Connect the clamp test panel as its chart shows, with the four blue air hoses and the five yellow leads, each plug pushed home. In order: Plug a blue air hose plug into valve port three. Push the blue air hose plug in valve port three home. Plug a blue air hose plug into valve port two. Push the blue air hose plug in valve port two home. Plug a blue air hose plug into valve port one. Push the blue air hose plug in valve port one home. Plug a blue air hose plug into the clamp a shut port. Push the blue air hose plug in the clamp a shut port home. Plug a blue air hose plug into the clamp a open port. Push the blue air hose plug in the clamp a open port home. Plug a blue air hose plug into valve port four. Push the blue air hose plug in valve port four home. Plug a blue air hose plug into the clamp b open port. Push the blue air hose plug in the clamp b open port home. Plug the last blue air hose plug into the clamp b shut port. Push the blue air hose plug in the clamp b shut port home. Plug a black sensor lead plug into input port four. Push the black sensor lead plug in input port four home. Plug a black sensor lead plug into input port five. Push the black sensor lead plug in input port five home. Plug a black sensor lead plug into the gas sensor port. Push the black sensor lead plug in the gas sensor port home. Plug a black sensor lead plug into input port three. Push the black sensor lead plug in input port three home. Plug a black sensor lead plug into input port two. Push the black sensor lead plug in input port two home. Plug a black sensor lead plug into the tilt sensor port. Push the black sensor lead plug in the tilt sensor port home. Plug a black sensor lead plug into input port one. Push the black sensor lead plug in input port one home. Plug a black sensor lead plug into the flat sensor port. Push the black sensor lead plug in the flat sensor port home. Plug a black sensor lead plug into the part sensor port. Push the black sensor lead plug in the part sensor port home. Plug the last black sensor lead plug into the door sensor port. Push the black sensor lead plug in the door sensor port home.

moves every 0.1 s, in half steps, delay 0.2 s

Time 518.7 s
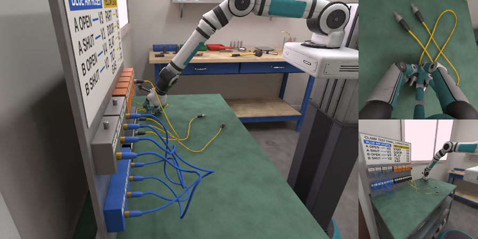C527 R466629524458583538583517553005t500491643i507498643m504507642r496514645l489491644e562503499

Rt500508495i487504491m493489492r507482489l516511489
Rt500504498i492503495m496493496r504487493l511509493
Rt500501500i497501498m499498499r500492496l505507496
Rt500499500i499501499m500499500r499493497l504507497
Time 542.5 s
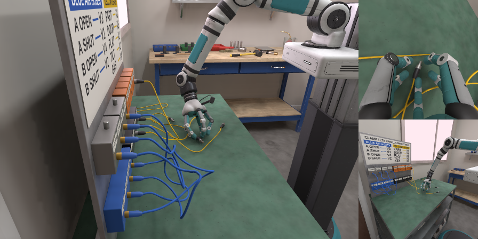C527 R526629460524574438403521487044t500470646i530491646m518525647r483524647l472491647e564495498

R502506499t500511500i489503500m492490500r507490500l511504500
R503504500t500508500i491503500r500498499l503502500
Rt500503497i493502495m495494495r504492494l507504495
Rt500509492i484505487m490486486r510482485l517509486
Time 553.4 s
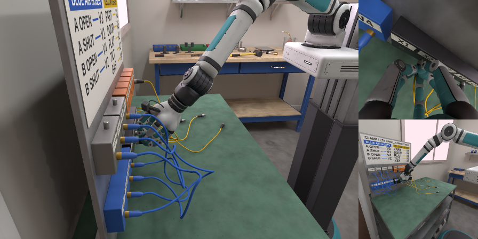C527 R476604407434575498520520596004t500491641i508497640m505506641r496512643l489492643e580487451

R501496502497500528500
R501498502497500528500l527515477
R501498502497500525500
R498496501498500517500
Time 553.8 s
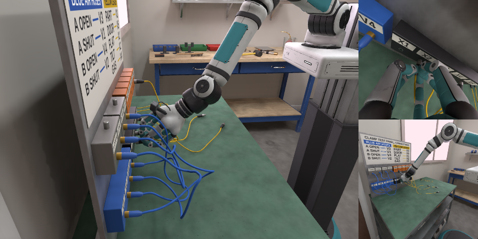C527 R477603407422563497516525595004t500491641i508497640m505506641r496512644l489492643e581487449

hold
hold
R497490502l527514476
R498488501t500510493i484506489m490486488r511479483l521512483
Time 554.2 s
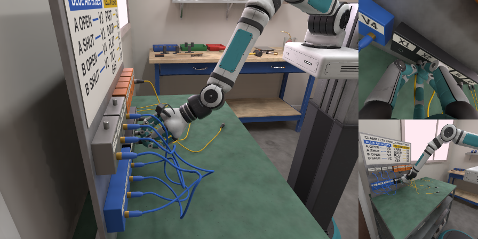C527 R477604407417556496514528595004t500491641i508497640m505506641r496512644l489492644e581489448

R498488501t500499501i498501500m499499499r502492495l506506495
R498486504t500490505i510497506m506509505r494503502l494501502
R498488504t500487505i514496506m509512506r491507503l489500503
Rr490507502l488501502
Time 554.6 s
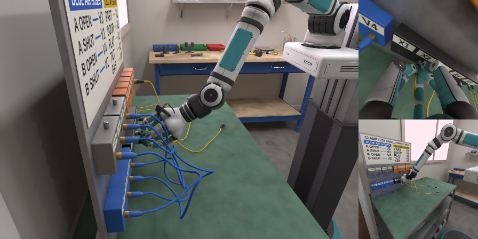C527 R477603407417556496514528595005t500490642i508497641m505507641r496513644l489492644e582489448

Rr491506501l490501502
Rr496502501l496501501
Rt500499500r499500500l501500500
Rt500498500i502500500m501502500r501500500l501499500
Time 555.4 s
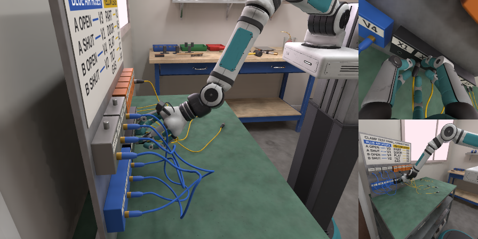C527 R476602407415553494510527596036t500474647i524492647m515521647r485521647l476492647e581489448

R501510502t500505500i495502500m497495500r503495500l505502500
R501504502t500505500
Rt500506500i495502500m497495500r503495500l506502500
Rt500505500i495502500m496495500r504495500l506502500
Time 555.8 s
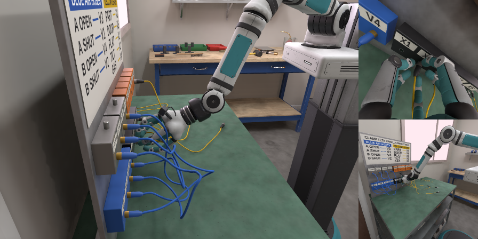C527 R476605407414550490505527596033t500476647i524492647m514520647r485520647l477492647e580491449

Rt500505500i495502500m496495500r504495500l506502500
R501498502t500506500i495501500m496495500r504495500l506502500
Ri495501499m496495499r504495499l506502499
Rt500505500i495501500m496495499r504495499l501500499
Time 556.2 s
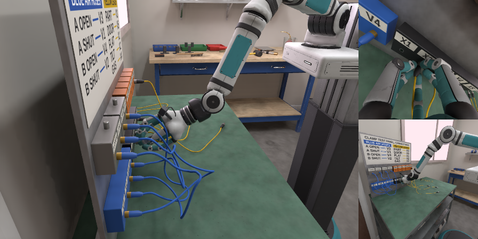C527 R476605407414550490505527596020t500481647i518494647m510514647r489515647l482494647e580491449

Rt500506500i495502500m496495500r501499499l500500499
Rt500506500i495502500m498497500
Rt500500499i494502499m500500499
Rt500512493i486505491m491486490r510485491l516505492
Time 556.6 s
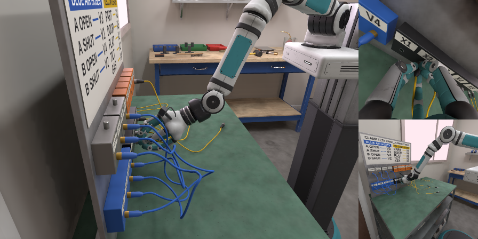C527 R476605407414550490505527596012t500487648i513496647m507510648r491513648l484494647e580492449

Rt500521486i474508480m483475479r518474480l528509481
Rt500522486i474508479m483475479r518474479l529509480
R500498503t500521487i474508480
R497500502
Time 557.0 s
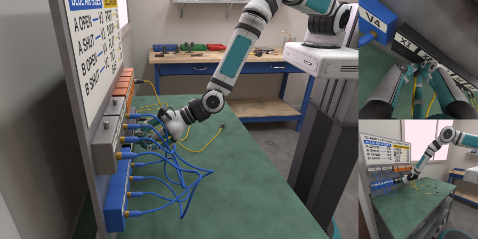C527 R475604407414550490505527596008t500488647i511496646m506509646r492512647l486494646e580492449

R492500503t500523485i472509477m482474476r519473476l529511478
R490500503t500525482i469510473m480472472r521470472l532512474
R485502504t500527480i466511470m478470469r522468469l535513471
R482504504
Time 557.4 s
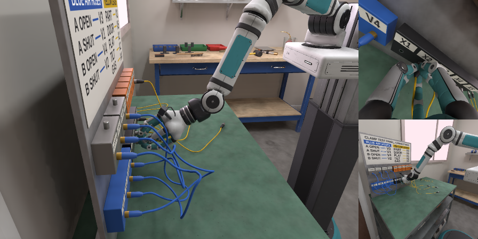C527 R475604407414549490504527596008t500489647i510497646m506509646r492511647l486495646e580492449

R480504503
R478506504
R478506504
R482508504
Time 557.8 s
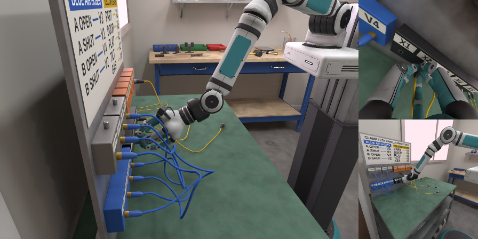C527 R474604407414549490504527596007t500489646i510497646m505509646r492512647l486495646e580493449

hold
R482510504
hold
hold
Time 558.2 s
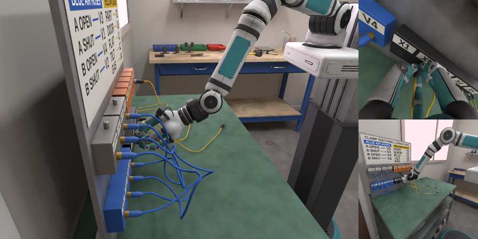C527 R474604407413549490504527596007t500489646i510497646m505509646r492512647l486495646e579494449

R488506504
R492504503
R496500501
R498498501
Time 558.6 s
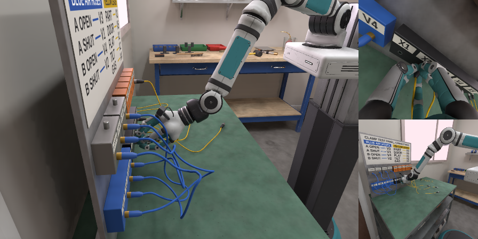C527 R474604407413549490504527596007t500489646i510497646m505509646r492512647l486494646e579494449

R498498501
R500498503t500526481i467510471m480470470
Rt500518487i476508480m485477479r517476478l526510480
Rt500502496i494502494m497494494r506491493l509504494
Rt500491500i508497500m506506500r497504499l495500500
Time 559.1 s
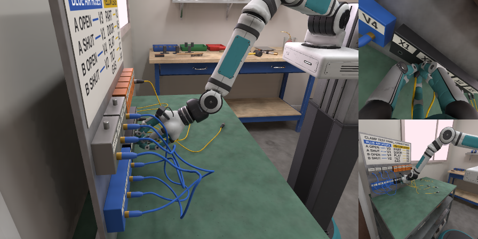C527 R474604407413549490504527596007t500489646i510497646m505509646r492512647l486494646e579493449

Rt500490501i510497501m507509500r495506500l493499500
Rt500490501i511496501m507509501r494506500l493499500
Rt500495501i507498501m504506501
Rt500499500i502499501m501502501r499501500l498500501
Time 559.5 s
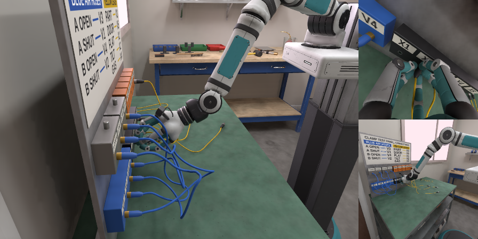C527 R473605407414550490505527596021t500481646i517495646m510514646r489515646l482494646e579493449

R504496502t500498500i502499500m501502500r499502500l498499500
R510494503t500495500i504499500m503504500r497504500l495498500
R517494502
R514494502
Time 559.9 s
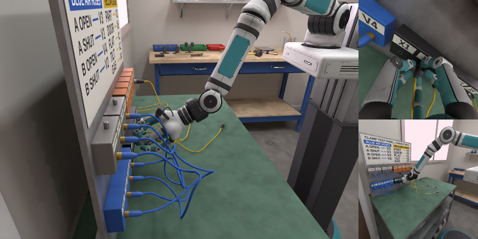C527 R474604407414550490505527596029t500477646i522493646m513518646r487518646l479493646e580492449

R507496502
hold
hold
R519482505t500496500i504498500m502503500r498503500l496499500
R541468506t500494500i506498500m504505500r497505500l494498500
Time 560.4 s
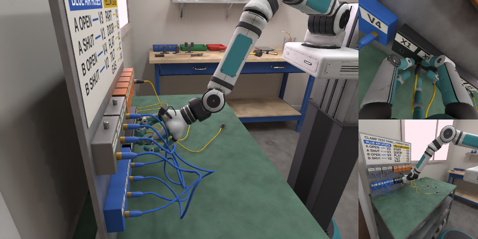C527 R476604407414550490505527596038t500473647i525492646m516522646r484522646l474491646e580491448

R568456505500502500500
R588452505498506497500
R591442503493510495500
R589438504491516495500
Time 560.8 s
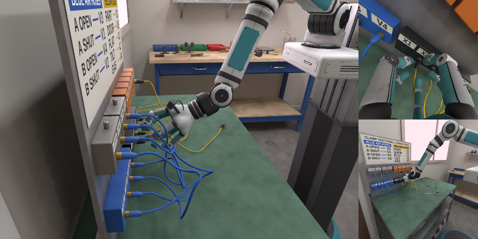C527 R484598408414550490505527596047t500468647i530490646m519526646r482525646l470490646e584482448

R589442519491522495500
R591450538489528493500
R589460555488534491500
R583468567489538493500
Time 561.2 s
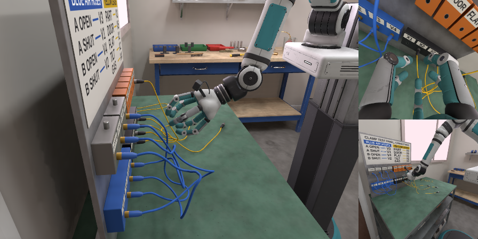C527 R503586410415553496516533593050t500467647i531490646m520527646r481527646l468489646e596466448

R575476576489542493500
R565482583489546493500
R552490589491550495500
R539498592491554495500
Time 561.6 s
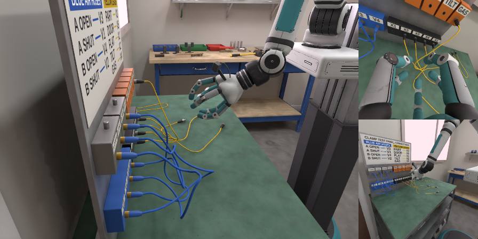C527 R521579424419557514542539582050t500467647i531490646m520527646r481527646l468489646e606454452

R523504588489554496500
R511508585490554497500
R502514580490554497500
R495518575489554499500
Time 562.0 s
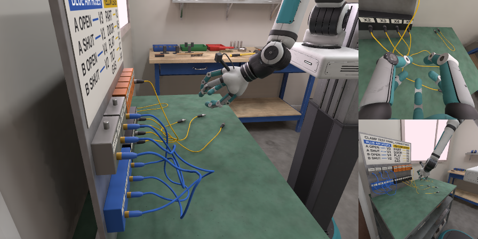C527 R530579443431562537570543558050t500467647i531490646m520527646r481527646l468489646e608451455

R491516573490554500500
R493514572490552500500
R494514571490552500500
R493514569490552503500
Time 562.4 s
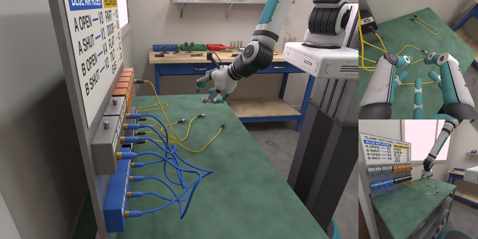C527 R529582460451567556586545522050t500467647i531490646m520527646r481527646l468489646e602453458

R492514567490552503500
R493514566488550501500
R490518569488550501500
R485524568490552503500
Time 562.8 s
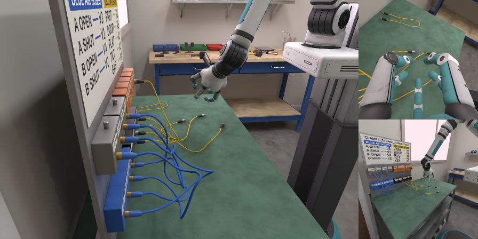C527 R528586475474571565587547484050t500467647i531490646m520527646r481527646l468489646e594457464

R479532564488552504500
R474540561487550503500
R465546553485550504500
R455554540487548505500
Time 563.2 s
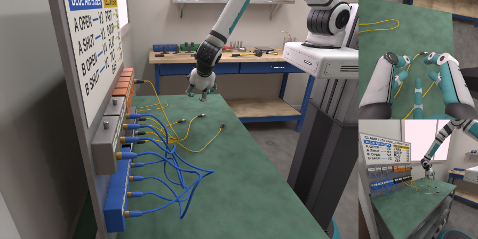C527 R525592489498577564572545448050t500467647i531490646m520527646r481527646l468489646e584463472

R448564531485548507500
R444574523483544508500
R448570518486534508500
R456560512491524507500
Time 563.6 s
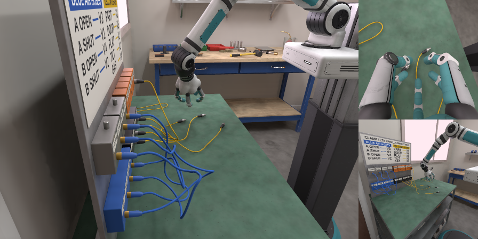C527 R516605498518583552546540420050t500467647i531490646m520527646r481527646l468489646e572477480

R472536507494512505500
R490514503497504502500
hold
hold
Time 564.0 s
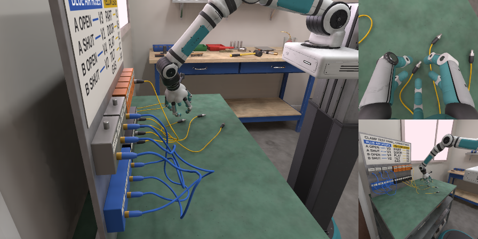C527 R506618500524588541528535410050t500467647i531490646m520527646r481527646l468489646e565493485

hold
hold
hold
R507518502500502500500
R511540504498504501500
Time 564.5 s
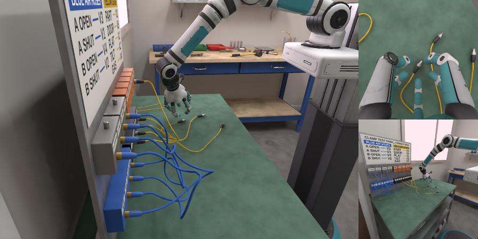C527 R506618500524588541527534410050t500467647i531490646m520527646r481527646l468489646e565493485

R512544506
R511534507501502502500
R511526507
R511520507t500502500i499500500m499499500r500499500l501500500
